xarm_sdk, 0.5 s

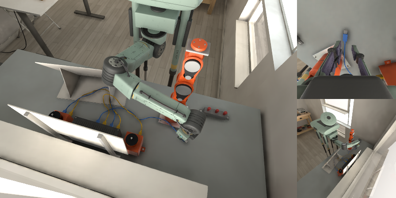R 628 266 74, -14 0 -99, 85 -51 -12, 30. Base. Camera 934 152 860, -50 -11 -86, -27 96 3
arm.set_servo_cartesian([628.0, 265.9, 73.6, -173.1, 3.8, 59.8])
arm.set_gripper_position(212)
base.move(0.0, 0.0, 0.0)

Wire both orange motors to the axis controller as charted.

arm.set_servo_cartesian([623.2, 268.2, 54.3, -173.1, 3.8, 56.6])
base.move(-0.1, 0.0, 0.0)
